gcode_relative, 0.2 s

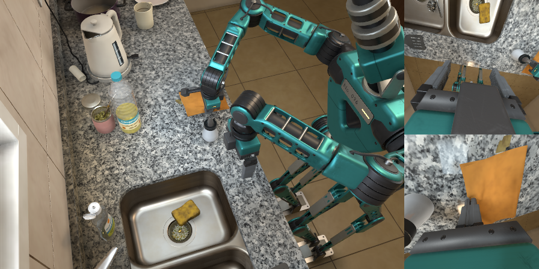R 471 -272 918, -1 -19 -98, -4 -98 19, 2. L 497 79 1136, 0 0 -100, 0 -100 0, 94. Camera 728 509 1929, -16 -55 -82, -96 29 -1

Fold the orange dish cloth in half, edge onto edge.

T1 G91 G1 X-0.1 Y0.4 Z-0.2 A-0.2 B-0.1 C0.0 S0.0
